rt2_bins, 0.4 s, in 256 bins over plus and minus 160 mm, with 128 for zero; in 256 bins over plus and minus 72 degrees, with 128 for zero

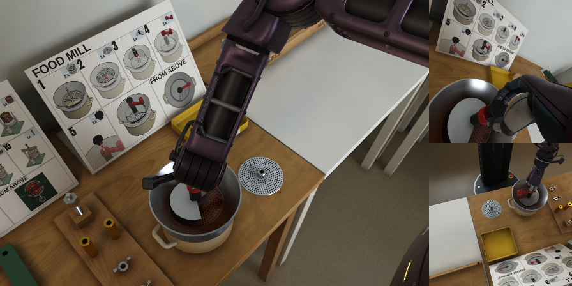R 466 -41 205, 0 0 -100, 71 -71 0, 28, tips 13 18 104, 20 59 105, 5 59 105, -8 34 48, -18 34 44. Base. Camera 189 223 804, 39 -47 -79, -77 -64 0

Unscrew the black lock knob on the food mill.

0 128 128 129 128 128 181 214 128 133 125 128 127 127 128 126 127 127 130 127 128 128 128 128 128 128
